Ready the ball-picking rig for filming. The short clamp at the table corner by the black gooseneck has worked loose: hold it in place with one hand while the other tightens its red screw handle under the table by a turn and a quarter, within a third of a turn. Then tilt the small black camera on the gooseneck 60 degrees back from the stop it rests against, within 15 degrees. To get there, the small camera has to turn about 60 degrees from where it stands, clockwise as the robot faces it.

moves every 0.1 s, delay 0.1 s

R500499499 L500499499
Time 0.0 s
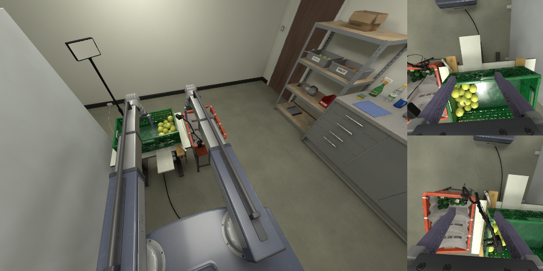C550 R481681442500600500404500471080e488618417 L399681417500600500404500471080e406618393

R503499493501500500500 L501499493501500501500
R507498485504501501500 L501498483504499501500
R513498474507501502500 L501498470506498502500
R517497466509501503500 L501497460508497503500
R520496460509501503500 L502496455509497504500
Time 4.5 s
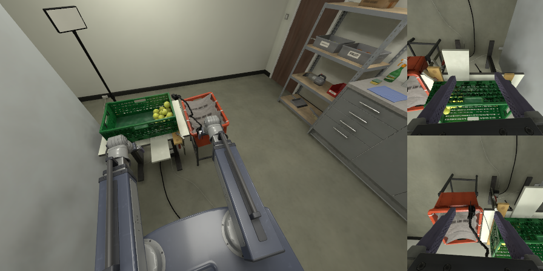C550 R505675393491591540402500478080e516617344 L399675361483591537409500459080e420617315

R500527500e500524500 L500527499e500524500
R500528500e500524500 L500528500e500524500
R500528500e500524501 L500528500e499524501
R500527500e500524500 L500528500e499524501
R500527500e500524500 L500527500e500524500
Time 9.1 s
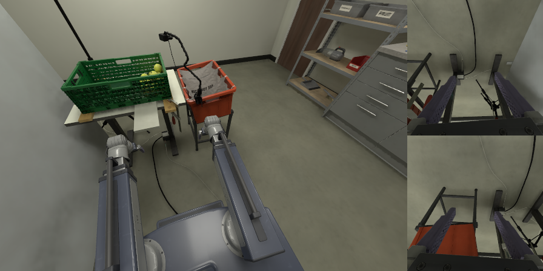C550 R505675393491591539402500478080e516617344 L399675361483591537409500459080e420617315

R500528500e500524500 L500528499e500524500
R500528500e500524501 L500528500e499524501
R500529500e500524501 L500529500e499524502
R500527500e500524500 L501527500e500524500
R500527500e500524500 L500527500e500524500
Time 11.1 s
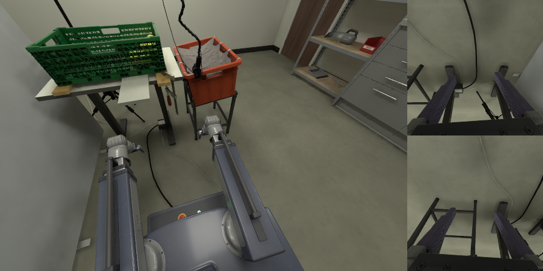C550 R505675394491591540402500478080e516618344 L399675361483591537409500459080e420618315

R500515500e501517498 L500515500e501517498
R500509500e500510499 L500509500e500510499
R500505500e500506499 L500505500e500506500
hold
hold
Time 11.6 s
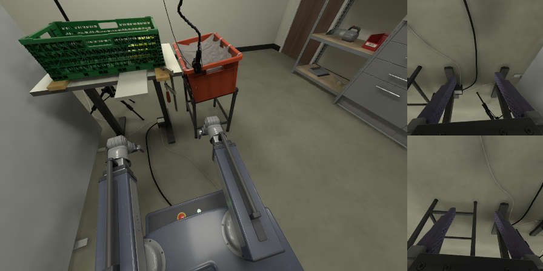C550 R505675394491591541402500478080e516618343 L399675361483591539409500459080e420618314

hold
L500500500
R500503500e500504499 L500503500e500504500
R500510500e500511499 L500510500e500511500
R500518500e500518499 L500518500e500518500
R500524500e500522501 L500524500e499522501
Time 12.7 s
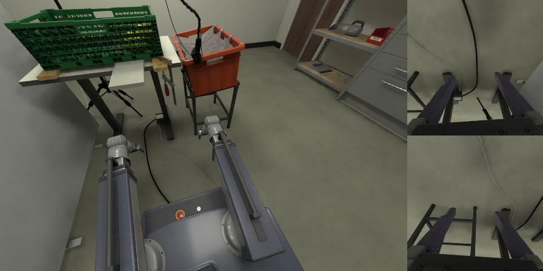C550 R505675394491591540402500478080e516617344 L399675361483591537409500459080e420617315

R500527500e500524500 L500527500e500524500
R500528500e500524501 L501528500e500524501
R500527500e500524501 L501528500e500524500
R500525500e500524499 L500525500e500524499
R500520500e501522496 L500520500e501522496
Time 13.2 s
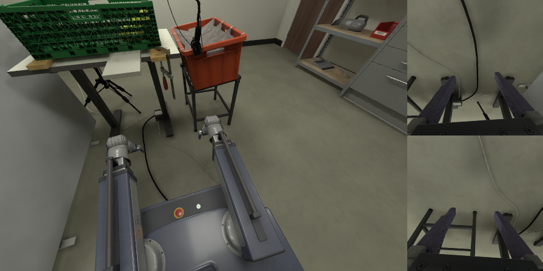C550 R505675393491591540402500478080e516617344 L399675361483591537409500459080e420617315

R500511500e501513497 L500511499e501513497
L500503500
hold
hold
hold
R495496509504499502460 L501497514503503499468
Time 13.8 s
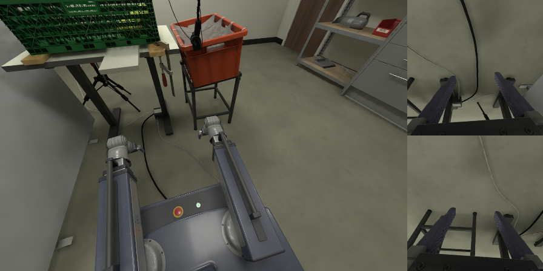C550 R505675393491591541402500478080e516618343 L399675361483591539409500459080e420618314

R489492519507497504460 L502495530506507498500
R483487528511496506460 L504491546510510497500
R479482533514495507500 L506487555512513496500
R477478534515495508460 L508485559514514496500
R476476534516494509463 L509482560514514496500
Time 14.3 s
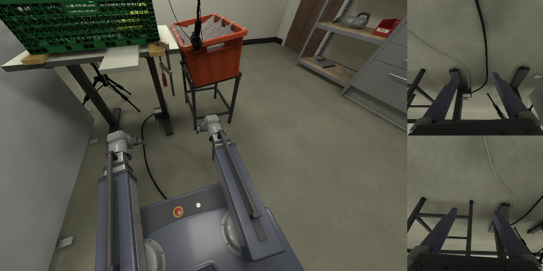C550 R499670403482583552404497473069e516618346 L401672377492586551404507472064e416618323

R476473532516494509500 L511480558514514496500
R477472530516494509500 L511479556514515496500
R478470529516494509500 L512477554515515496500
R479469527516494508500 L512476552515515496500
R479467525516495508500 L513474549515515496500
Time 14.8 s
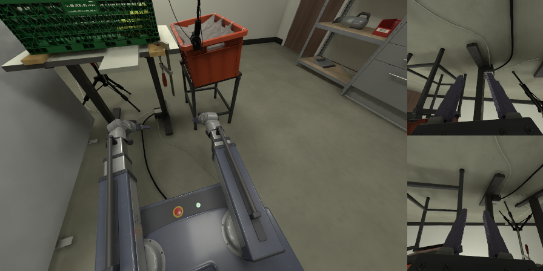C550 R488659418467565568408492463032e515618352 L406664403510573567401517497048e409618340

R479466522515495509500 L513473546514515496500
R480465520515494509500 L514472543514514496500
R481464518515494508500 L514471541514514496500
R482464516515494508500 L514470538514515496500
R484465513514495508500 L513470535515515495500
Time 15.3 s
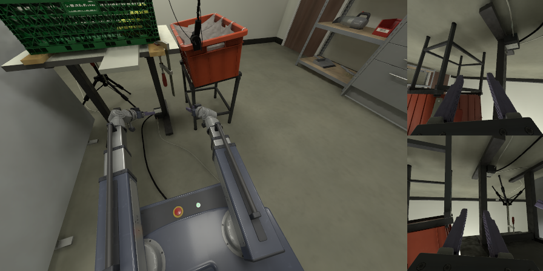C550 R477642431451538579414490451032e513618357 L413650429535552578406521529048e401618357

R486467510514495508500 L513470532515515495500
R487468508513495507500 L512470529514515496500
R488468507513495507500 L512469527514515496500
R489469505512495507500 L511469524514514495500
R489468504513495507500 L510470521515514495500
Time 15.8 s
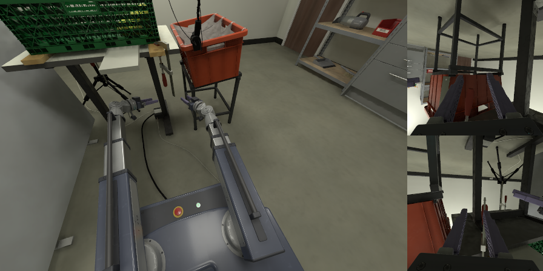C550 R470626436441513580419492441032e512618362 L420637445559529575419517557048e393618375

R490466503514495507500 L508471518515515496500
R490464501515495508500 L507472516514515496500
R491463499514495508500 L505472514514514496500
R493467498513495507500 L504476510512512496500
R495473498511496506500 L503481507509510497500
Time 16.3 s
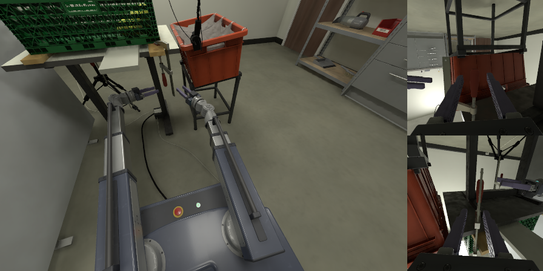C550 R465611437434488575425497434032e511618366 L424623454578507563437505577048e385618392

R497483498 L502488503505506498500
hold
hold
hold
R500498500500500500500
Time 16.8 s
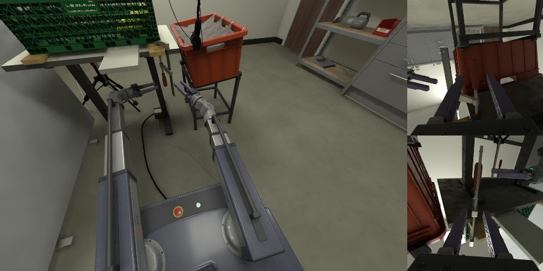C550 R464604437433477571428500431032e511618368 L425618456583500555445500583048e383618398

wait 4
R494499505 L506498504500503500500
R487498511 L513498509500506500500
R481498518500499500500 L521499514500509500500
R478498522 L526499517500509500500
R479498522 L528498517501508500500
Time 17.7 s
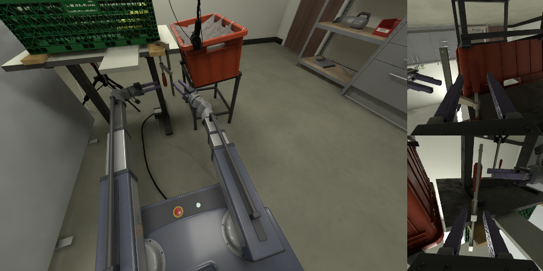C550 R459604441433477570428500431032e507618373 L429618459587499549451500587048e384618405

R480498519 L526498515501506500500
R485498514 L521498511
R490498511 L516499507
R495498506 L509499503500500500500
hold
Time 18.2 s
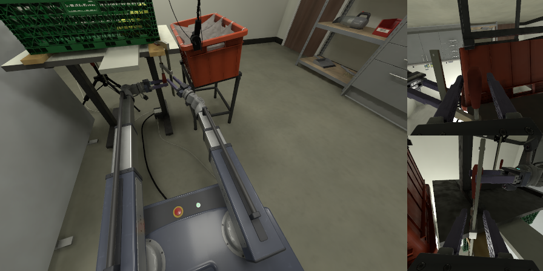C550 R450604450432476570428500430032e500618382 L441618466591499542458500591048e392618416

hold
R500499499500500500468 L500498500500500500466
hold
hold
hold
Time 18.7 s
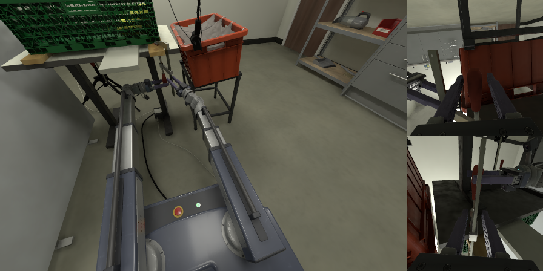C550 R450604451432477570428500430022e499618383 L441618466591499542458500591047e393618416

hold
hold
R500498499
hold
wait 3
L499499500499495500500
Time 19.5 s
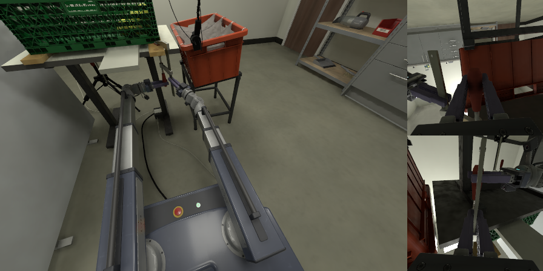C550 R450604451433477570428500431006e499618383 L442618466591499542458499591026e393618416

L499499501499490500500
L499499502499485500500
L499499503499482499500
L499499503499481499500
L498499503498481499500
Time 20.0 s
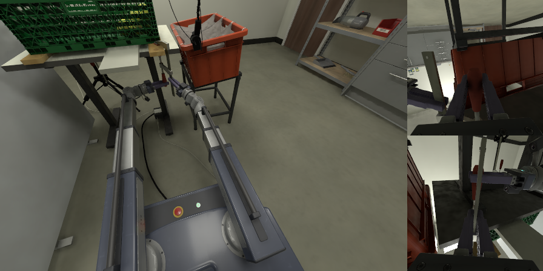C550 R450604451432477570428500430006e499618383 L441618467582499558442498582026e398618407

L498499502498481499500
L498499502498480499500
L498499502498480498500
L498499502498481498500
L498499501499481498500
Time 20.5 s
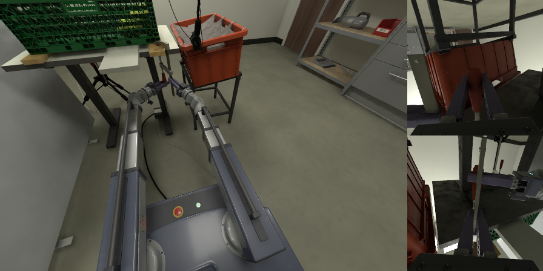C550 R450604451432477570428500430006e499618383 L440618468560499580420498560026e410618393

L498499501499481498500
L498499501499481498500
L498499501499481498500
L497499500499481498500
L497499500499481498500
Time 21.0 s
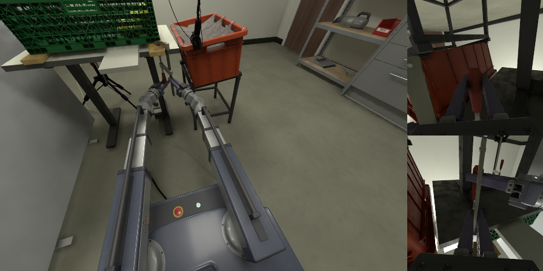C550 R450604450433476570428500431006e499618383 L438618469527499596404498527026e426618384

L498500500499483498500
R500498499500500500500 L498500499499487498517
L499500498500493499500
L500499498500499499500
L501499498500505499500
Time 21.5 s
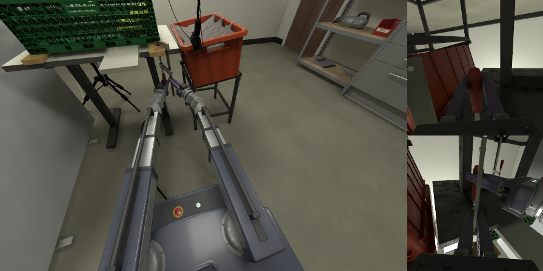C550 R450604450433477570428500431006e499618383 L437618469501499600400499501030e439618382

R500498500 L501499499500510499500
L502499499500515500500
L503499500500518500500
L503499499500520500500
L503499499500520500500
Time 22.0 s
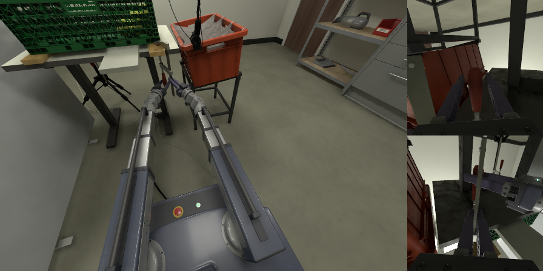C550 R450604450433477570428500431006e499618383 L438618468519499598402500519043e430618382

L503499498500520500500
L503499498500520500500
L503498498500520500500
L502498498500520500500
L502498498500519500500
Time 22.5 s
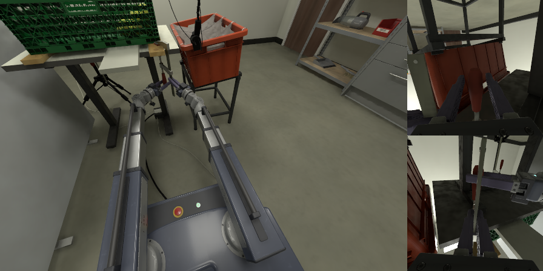C550 R450604450433477570428500431006e499618383 L439618468548500588412500548043e414618390

L502499498500520500500
L503499498500520500500
L502498498500519500500
L503498497500519500500
L501498497500519500500
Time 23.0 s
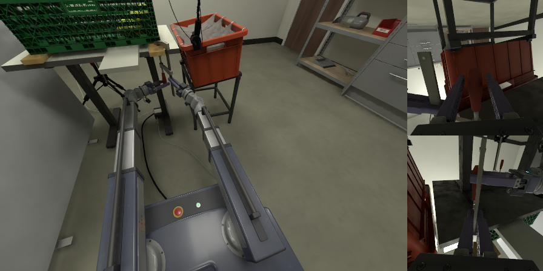C550 R450604450433477570428500431006e499618383 L440618467577499564436500577043e400618403

L501499498500517500500
L501498498501514500471
L502498499501509500500
L502498500
hold
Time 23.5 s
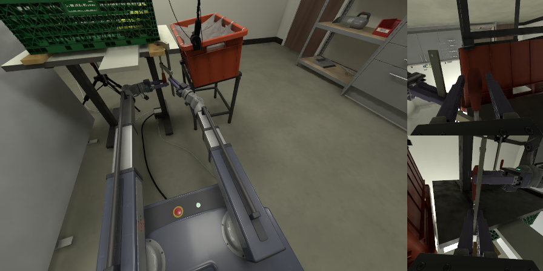C550 R450604450433477570428500431006e499618383 L441618466590499543457500590043e392618416

hold
hold
hold
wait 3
L500499501499495500500
L500499502499490500500
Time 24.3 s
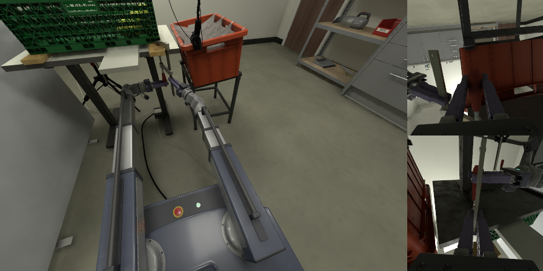C550 R450604450433477570428500431006e499618383 L441618466591499541459499591026e392618416

L500499502499485500500
L499499502499482500500
L499499502499480500500
L499499503499480499500
L499499503499481499500
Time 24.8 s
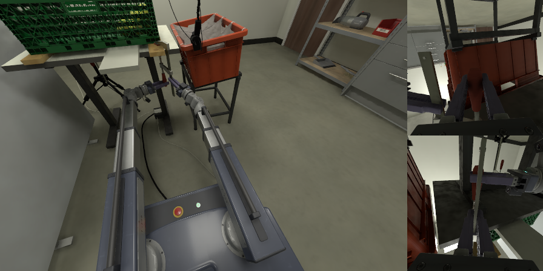C550 R450604451433477570428500431006e499618383 L441618467575499566434499575026e400618404

L498499502499481499500
L498499502499480499500
L498499502499480499500
L498499502499481499500
L498499501499481499500
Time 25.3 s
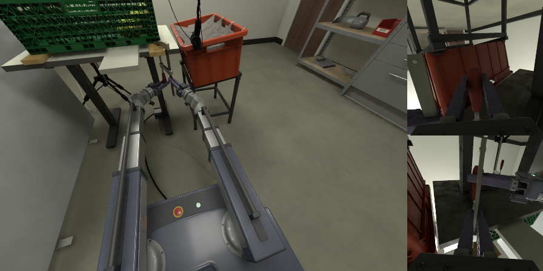C550 R450604451433477570428500431006e499618383 L439618469549499587413499549026e413618391

L498499501499481499500
L498499501499481499500
L498499501500481499500
L497499501500481499500
L498499500500483499500
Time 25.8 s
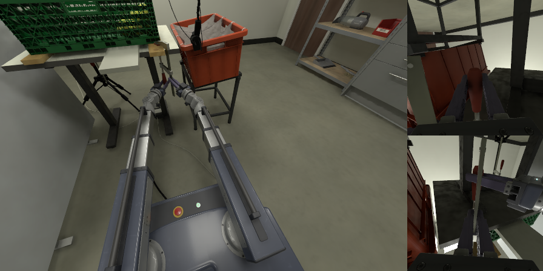C550 R450604451433477570428500431006e499618383 L438618469520499598402499520026e429618383

L498499500500487499516
L499499499500493499500
L500499498
L501499498500505499500
L502499499500511500500
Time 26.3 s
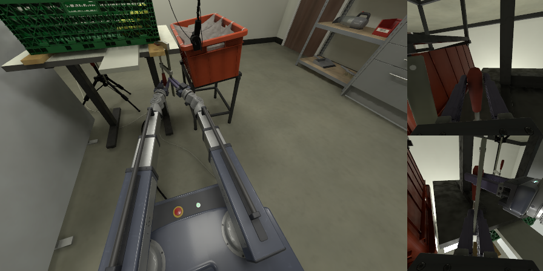C550 R450604451433477570428500431006e499618383 L437618469502499600400500502038e439618381

L502499499500515500500
L503499499500518500500
L502499499500519500500
L503499499500520500500
L504499499500520500500
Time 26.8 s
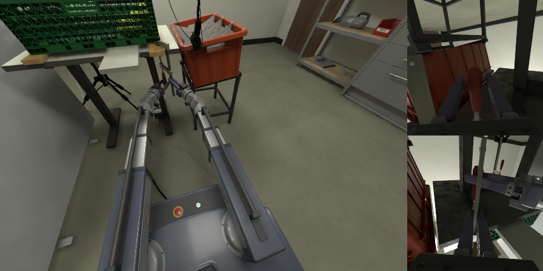C550 R450604451433477570428500431006e499618383 L438618468529499596404500529042e426618383

L502499499500520500500
L502499499500519500500
L502499498500519500500
L503499498500520500500
L503499498500520500500
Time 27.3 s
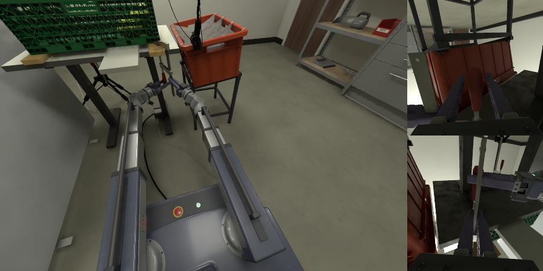C550 R450604451433477570428500431006e499618383 L440618468559499580420500559042e411618392

L502499498500520500500
L502499497500519500500
L502499498500520500500
L502499498500519500500
L500499498500517500500
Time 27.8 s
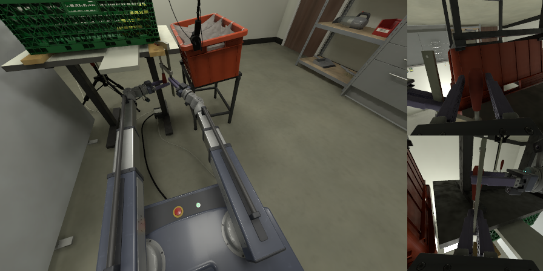C550 R450604451433477570428500431006e499618383 L441618467583499556444500583042e398618406

L501499497500514500471
L502499499500509500500
L503499500
hold
hold
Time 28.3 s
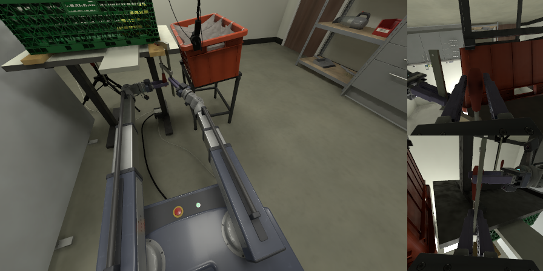C550 R450604451433477570428500431006e499618383 L441618466591499541459500591029e392618417

hold
hold
L501499500500500500500
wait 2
L500499501500495500500
L500499501500490500500
L500499502500485500500
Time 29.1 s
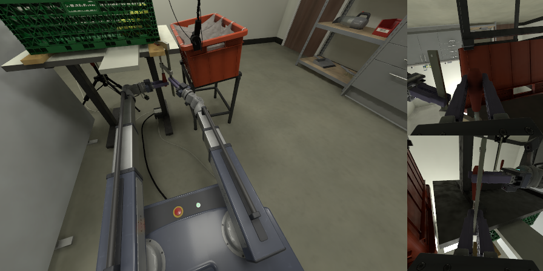C550 R450604451433477570428500431006e499618383 L441618466589499545455500589026e393618416

L499499502500482500500
R500498499 L499499502499480499500
L499499502499480499500
L499499502499481499500
L499499502499481499500
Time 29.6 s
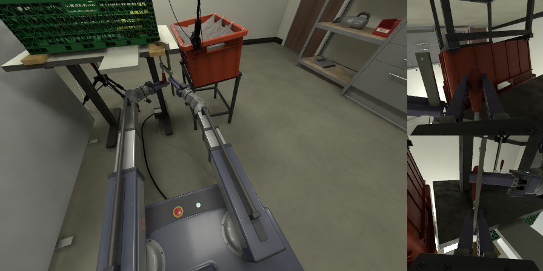C550 R450604451433477570428500431006e499618383 L441618467573500568432499573026e402618401

L499499502499481499500
R500498499 L498499501499480499500
L498499501500481499500
L498499501500481499500
L498499501500481499500
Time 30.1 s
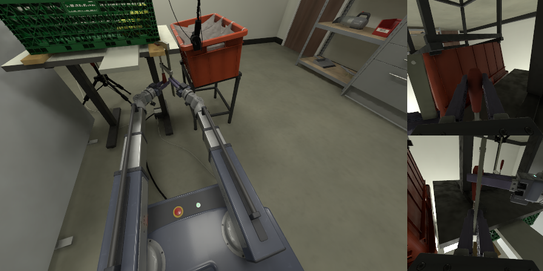C550 R450604451433477570428500431006e499618383 L439618468543500590410499543026e416618389

L498499500500480499500
R500498498 L498499500500480499500
L498499500500481500500
R500498499 L498499500500484500500
L499499500500487500516
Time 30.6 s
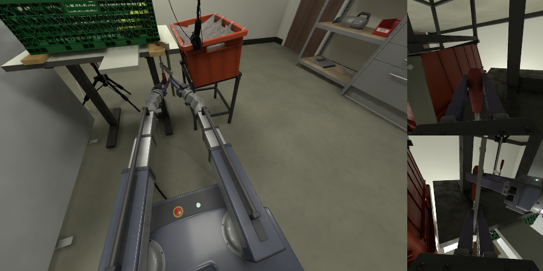C550 R450604450433477570428500431006e499618382 L438618469511500599401500511026e433618382

R500498499 L499499498500492499500
L500499497500498499500
L501499498500505500500
L501499499500510500500
L502499500500515500500
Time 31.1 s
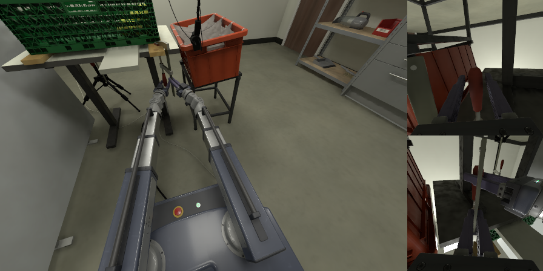C550 R450604450433477570428500431006e499618382 L438618468506500600400500506042e438618381

L503499500500518500500
L502499499500519500500
L503499499500520500500
L503499499500520500500
L502499499500520500500
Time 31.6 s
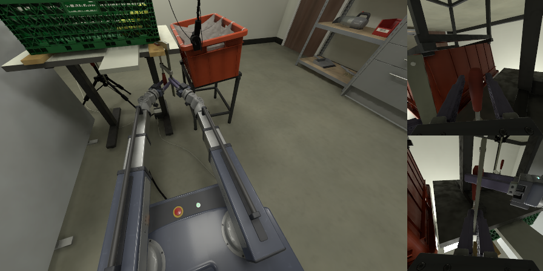C550 R450604450433477570428500431006e499618382 L439618468536500593407500536042e423618384

L503499498500520500500
L502499498500520500500
L502499498500520500500
L502499498500519500500
L502499498500519500500
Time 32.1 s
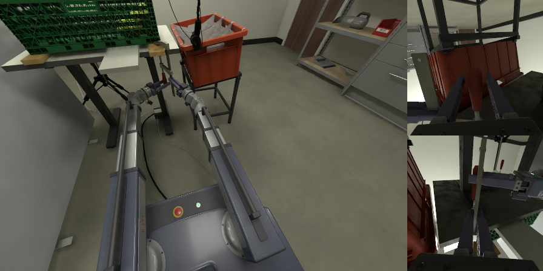C550 R450604450433477570428500431006e499618382 L440618467563500578422500563042e408618394

L502499498500520500500
L502499498500520500500
L502499498500519500500
L501499498500517500500
L501498498500514500471
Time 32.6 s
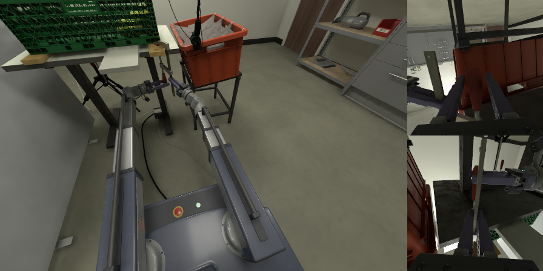C550 R450604450433477570428500431006e499618382 L441618466586500550450500586042e396618409

L502498499500508500500
L503499500
L502499500500501500500
hold
hold
